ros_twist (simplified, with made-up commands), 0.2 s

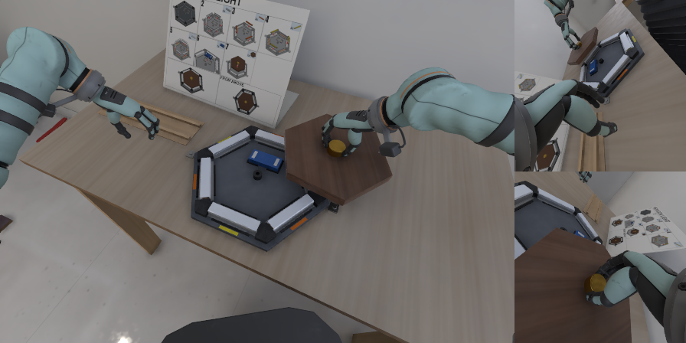R 473 -243 101, 1 0 -100, 78 62 1, 30, tips 11 18 104, 17 60 105, 3 60 105. L 569 195 99, 0 0 -100, 12 99 0, 41, tips 13 -12 105, 17 -66 105, 3 -67 105. Base. Head -8 46. Camera 144 -12 497, 58 -10 -81, -14 -99 2

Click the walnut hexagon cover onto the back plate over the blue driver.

right_twist: {linear: {x: -0.004, y: 0.155, z: -0.002}, angular: {x: -0.01, y: 0.01, z: 0.20}}
right_gripper: {position: 0.015}
right_thumb: {thumb_x: 0.000, thumb_y: 0.000, thumb_z: 0.000}
right_index: {index_x: 0.000, index_y: 0.000, index_z: 0.000}
right_middle: {middle_x: 0.000, middle_y: 0.000, middle_z: 0.000}
left_twist: {linear: {x: 0.000, y: 0.000, z: 0.000}, angular: {x: 0.00, y: 0.00, z: 0.00}}
left_gripper: {position: 0.041}
left_thumb: {thumb_x: 0.000, thumb_y: 0.000, thumb_z: 0.000}
left_index: {index_x: 0.000, index_y: 0.000, index_z: 0.000}
left_middle: {middle_x: 0.000, middle_y: 0.000, middle_z: 0.000}
cmd_vel: {linear: {x: 0.000, y: 0.000}, angular: {z: 0.00}}
head: {pan: 0.00, tilt: 0.00}
